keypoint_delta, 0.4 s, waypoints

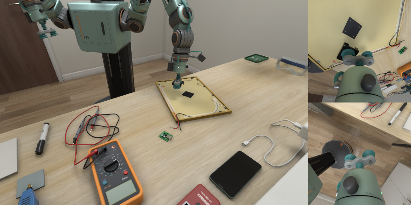R -409 157 665, 26 96 -12, -36 -3 -93, 40. L 98 350 617, -6 97 -22, -27 -23 -94, 0. Camera 413, 0 58 81, 100 1 0

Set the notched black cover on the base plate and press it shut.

R500500500 L514502497498499494498500494
